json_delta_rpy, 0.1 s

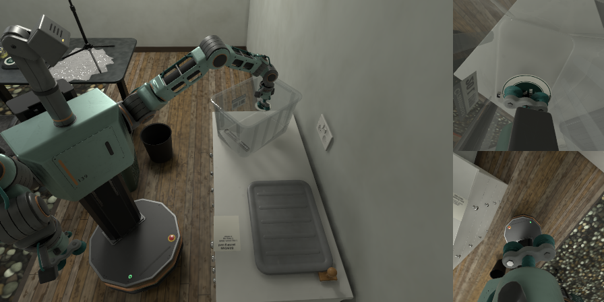R 450 -199 1250, 0 0 -100, 0 -100 0, 40. L 293 796 1005, 0 -1 -100, 99 -15 0, 0. Camera 840 -117 1853, -43 50 -76, 74 67 2

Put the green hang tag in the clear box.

{"left": {"position": {"x": 0.7, "y": 0.1, "z": -22.7}}}
